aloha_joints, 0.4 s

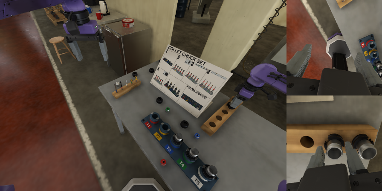R joints 119 65 46 71 -45 -92 -21, 533 -531 952, 0 0 -100, 75 -66 0, 46. L joints 153 12 24 69 15 -109 52, 548 203 1233, 0 0 -100, 0 -100 0, 94. Torso joints 760. Base. Head 0 49. Camera 128 0 1474, 66 0 -75, 0 -100 0
[2.664, 0.202, 0.414, 1.202, 0.257, -1.896, 0.911, 1.00, 2.070, 1.133, 0.797, 1.239, -0.791, -1.609, -0.374, 0.49, 0.760, 0.000, 0.000, 0.000, -0.001, 0.849]

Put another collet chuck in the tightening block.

[2.664, 0.202, 0.414, 1.203, 0.257, -1.896, 0.911, 1.00, 2.060, 1.129, 0.795, 1.233, -0.792, -1.596, -0.382, 0.49, 0.760, 0.000, 0.000, 0.000, -0.002, 0.849]
